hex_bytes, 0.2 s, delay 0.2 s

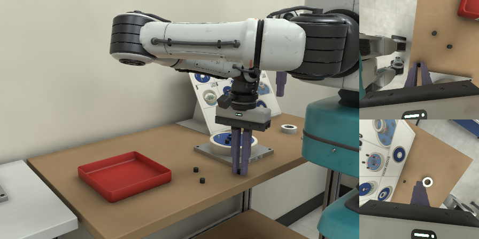R 359 265 1213, 0 100 0, 84 0 -55, 0. L 156 380 823, 0 100 0, -84 0 54, 12. Base. Camera 1236, 0 29 96, 100 0 0

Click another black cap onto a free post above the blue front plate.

800800800800800800FFF75B83367D800800800FF1800800800
